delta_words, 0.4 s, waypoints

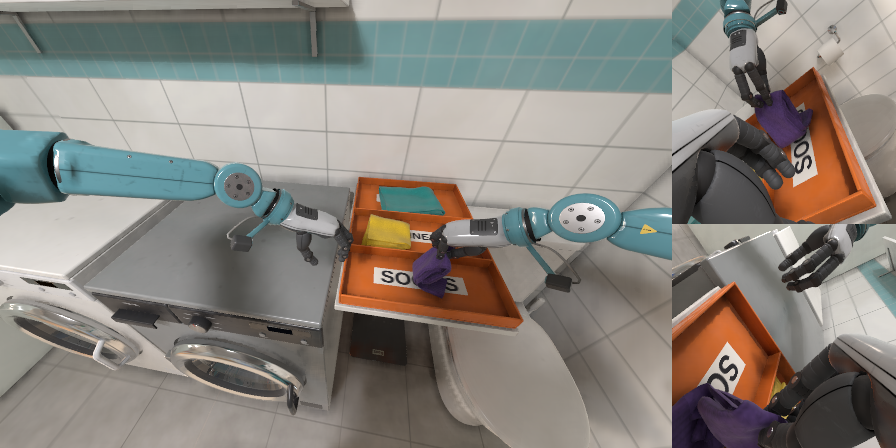R 234 366 334, -5 93 37, -95 -16 27, 0, tips 15 35 125, 22 50 126, 2 50 125. L -17 355 312, 17 98 2, -98 17 -11, 42, tips 15 -18 125, 21 -75 125, 4 -75 125. Base. Head 9 40. Camera 471, 0 65 76, 100 0 0

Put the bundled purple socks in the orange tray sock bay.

R right 14 down 12 near 2 tipaway 1 tipleft 5 close 1t505537482i496476487m503489494 L right 0 close 1t500500500i500499500m500500500 B500500500 E500500
